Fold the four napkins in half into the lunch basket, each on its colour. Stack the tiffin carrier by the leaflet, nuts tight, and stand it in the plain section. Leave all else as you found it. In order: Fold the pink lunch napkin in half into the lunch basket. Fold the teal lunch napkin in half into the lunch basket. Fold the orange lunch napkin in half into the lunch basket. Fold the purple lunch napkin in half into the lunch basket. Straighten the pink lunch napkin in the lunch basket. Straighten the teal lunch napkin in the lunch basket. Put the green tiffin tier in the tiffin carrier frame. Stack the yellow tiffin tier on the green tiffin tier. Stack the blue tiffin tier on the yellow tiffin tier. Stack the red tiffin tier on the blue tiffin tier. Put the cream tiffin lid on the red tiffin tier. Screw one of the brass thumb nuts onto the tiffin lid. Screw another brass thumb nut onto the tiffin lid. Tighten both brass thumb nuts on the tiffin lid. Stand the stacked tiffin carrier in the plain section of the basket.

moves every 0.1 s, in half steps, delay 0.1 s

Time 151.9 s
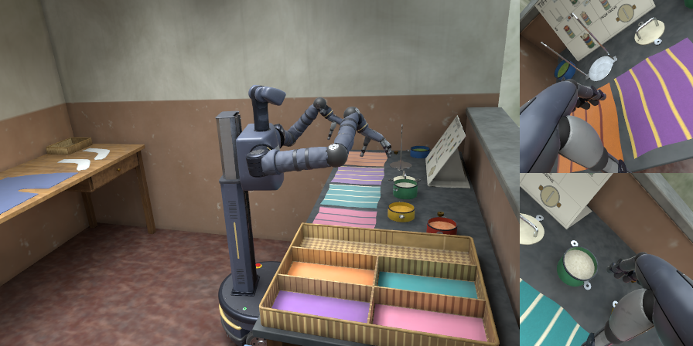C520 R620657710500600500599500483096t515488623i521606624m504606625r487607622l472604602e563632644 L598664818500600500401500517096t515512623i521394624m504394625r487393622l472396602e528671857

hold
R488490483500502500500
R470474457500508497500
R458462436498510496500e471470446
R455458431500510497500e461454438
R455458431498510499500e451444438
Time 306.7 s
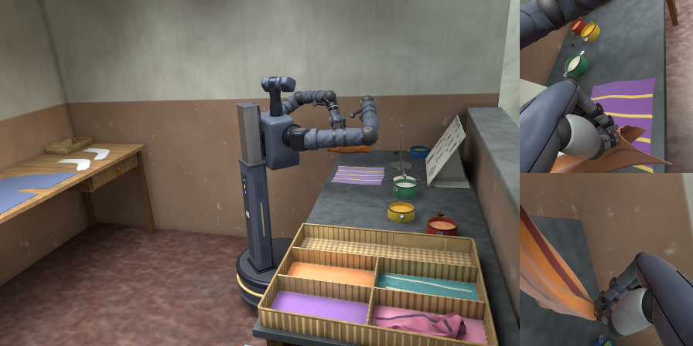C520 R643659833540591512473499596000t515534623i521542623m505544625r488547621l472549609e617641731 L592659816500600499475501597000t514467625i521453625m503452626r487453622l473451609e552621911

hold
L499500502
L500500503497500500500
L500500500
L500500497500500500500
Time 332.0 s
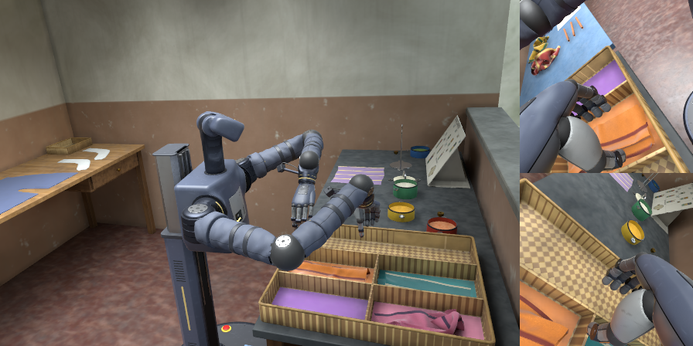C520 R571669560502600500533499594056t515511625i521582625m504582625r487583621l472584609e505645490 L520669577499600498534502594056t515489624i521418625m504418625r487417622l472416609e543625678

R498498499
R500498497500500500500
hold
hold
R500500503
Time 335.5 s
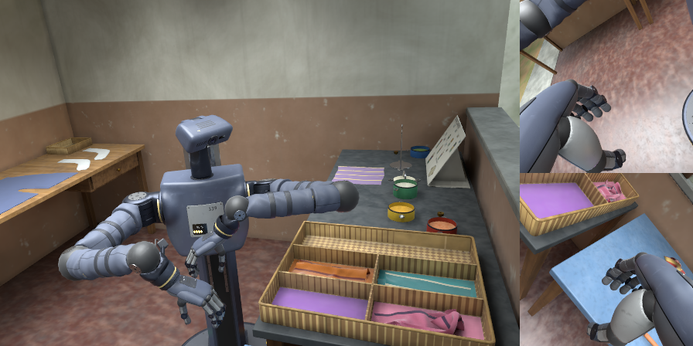C520 R444669459501600500600499499056t515511625i521582625m504582625r487583621l472584609e357645498 L443668513498600500600502499056t515489624i521418625m504418625r487417622l472416609e546625525

B500500433
L502500501 B500500438
B500500442
B500500447
B500500453
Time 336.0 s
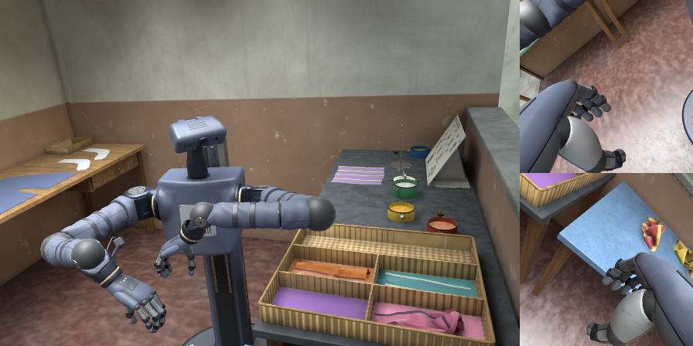C520 R410669462501600500597499475056t515511625i521582625m504582625r487583621l472584609e335645521 L422669514498600501597502474056t515489624i521418625m504418625r487417622l472416609e525625500

B500500459
R503500500 B500500464
B500500470
B500500477
L503500500 B500500484
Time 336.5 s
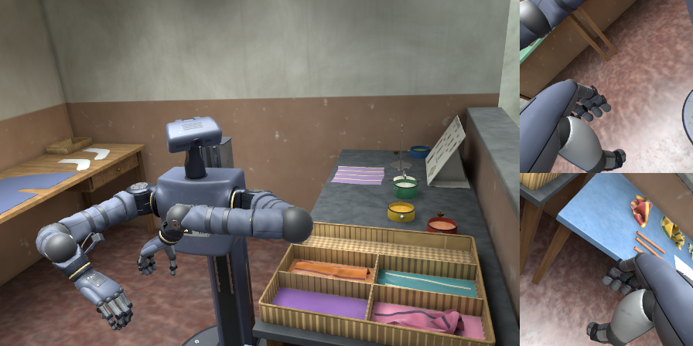C520 R390669467501600500592499461056t515511625i521582625m504582625r487583621l472584609e325645537 L410669517499600501592502460056t515489624i521418625m504418625r487417622l472416609e509625488

R503498500 B500500490
hold
B497500500
B492500501
B486500500
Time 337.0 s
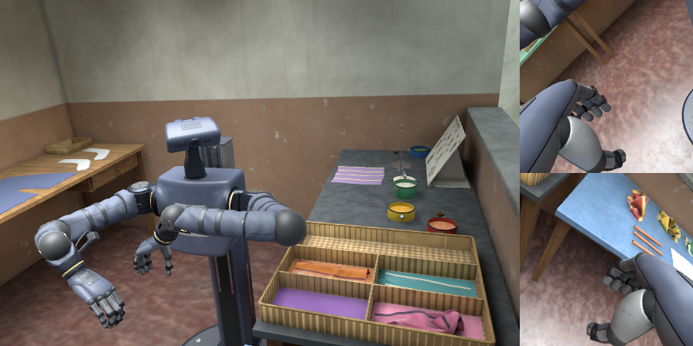C520 R386669469501600500591499457056t515511625i521582625m504582625r487583621l472584609e323645541 L407669518499600501590502457056t515489624i521418625m504418625r487417622l472416609e506625486

B481500500
B475500500
B470500500
B465500500
B461500500
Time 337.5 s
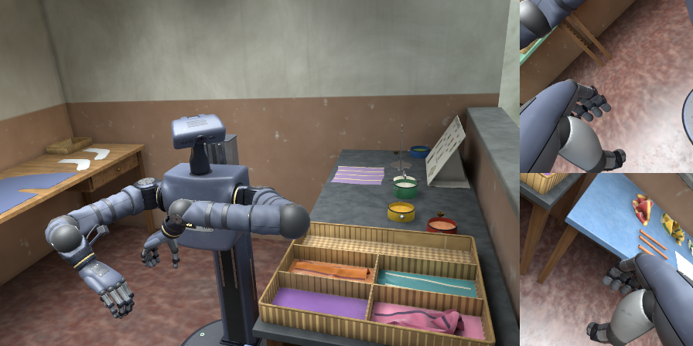C520 R390669480501600500591499458056t515511625i521582625m504582625r487583621l472584609e327645551 L411669528499600501590502457056t515489624i521418625m504418625r487417622l472416609e510625497

B456500499
B452500499
B447500499
B443500499
B440500499
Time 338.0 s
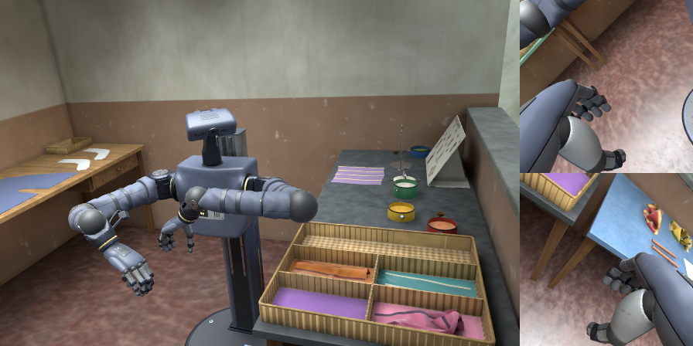C520 R398669503501600500590499457056t515511625i521582625m504582625r487583621l472584609e335645574 L420669551499600501590502457056t515489624i521418625m504418625r487417622l472416609e518625519

B437500499
R500500500 B434500500
B432500500
B430500499
B427500499
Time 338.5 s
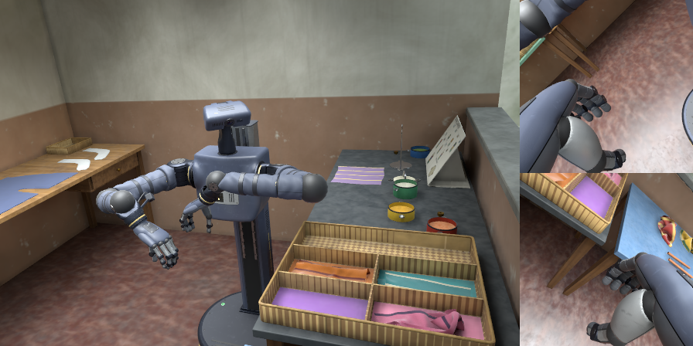C520 R410669535501600500590499457056t515511625i521582625m504582625r487583621l472584609e347645607 L432669584499600501590502457056t515489624i521418625m504418625r487417622l472416609e530625551

B426500499
B425500499
B425500499
B425500499
B425500499
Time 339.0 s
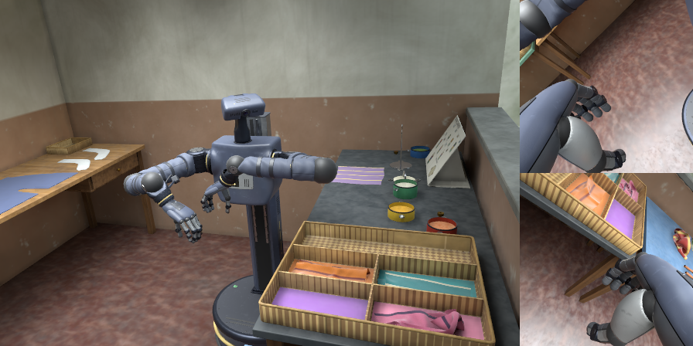C520 R424669573501600500590499457056t515511625i521582625m504582625r487583621l472584609e361645645 L446669621499600501590502456056t515489624i521418625m504418625r487417622l472416609e544625588

B426500499
B427500499
B428500499
B430500499
B432500499
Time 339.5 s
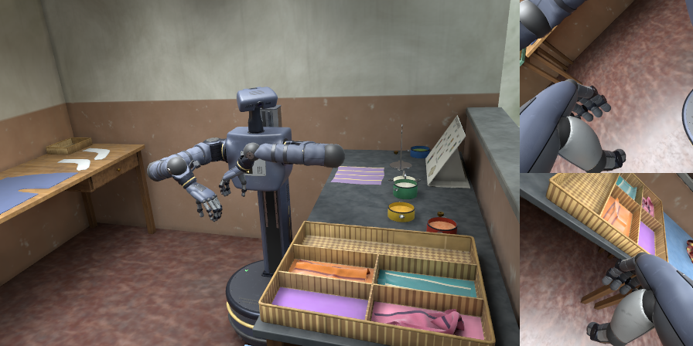C520 R437669610501600500590499457056t515511625i521582625m504582625r487583621l472584609e375645682 L460669659499600501590502456056t515489624i521418625m504418625r487417622l472416609e558625625

B435500500
B438500500
B442500499
B445500499
B449500499
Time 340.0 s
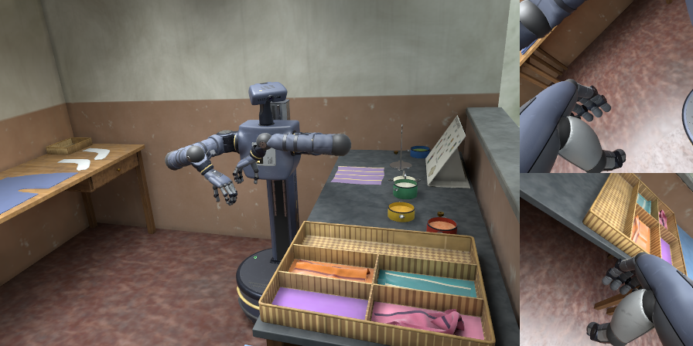C520 R450669642501600500590499456056t515511625i521582625m504582625r487583621l472584609e388645714 L472668691498600501590502456056t515489624i521418625m504418625r487417622l472416609e570625657

B453500500
B457500500
B462500500
B467500499
B473500499
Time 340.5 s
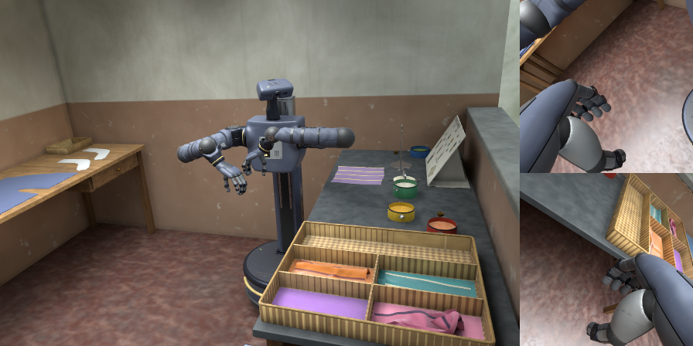C520 R459669665501600500590499456056t515511625i521582625m504582625r487583621l472584609e397645738 L481668714498600501590502456056t515489624i521418625m504418625r487417622l472416609e579625680

B478500500
B483500500
B488500500
B494500500
B498500502
